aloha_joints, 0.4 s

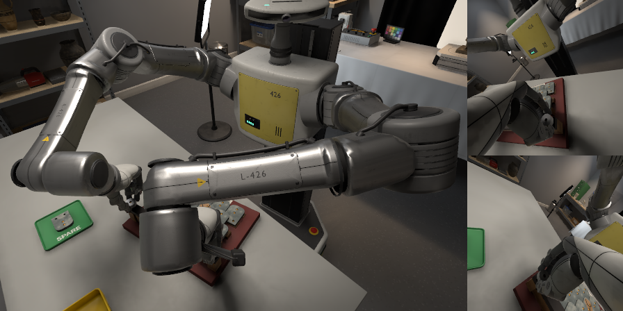R joints 115 28 -123 59 -39 108 1, 605 -83 82, -1 0 -100, -83 -55 1, 17, tips 16 33 134, 26 65 136, 7 68 135, -12 46 60. L joints 105 55 -94 88 149 -88 -99, 577 171 82, 0 1 -100, 83 55 0, 19, tips 16 -33 134, 25 -67 135, 7 -68 135, -12 -47 60. Torso joints 556. Base. Camera 771 408 589, -58 -50 -64, -63 78 -4
[1.837, 0.965, -1.647, 1.540, 2.601, -1.537, -1.732, 0.18, 0.016, -0.033, 0.134, 0.025, -0.067, 0.135, 0.007, -0.068, 0.135, -0.012, -0.047, 0.060, 2.001, 0.482, -2.145, 1.022, -0.689, 1.886, 0.021, 0.17, 0.016, 0.033, 0.134, 0.026, 0.065, 0.136, 0.007, 0.068, 0.135, -0.012, 0.046, 0.060, 0.556, 0.000, 0.000, 0.000]

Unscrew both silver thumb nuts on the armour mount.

[1.817, 1.116, -1.627, 1.703, 2.564, -1.221, -1.299, 0.03, 0.017, -0.041, 0.132, 0.025, -0.064, 0.134, 0.006, -0.063, 0.133, -0.012, -0.047, 0.060, 2.073, 0.476, -2.108, 1.161, -0.939, 1.815, -0.351, 0.02, 0.017, 0.044, 0.131, 0.024, 0.058, 0.134, 0.007, 0.062, 0.133, -0.012, 0.046, 0.060, 0.556, 0.000, 0.000, 0.000]
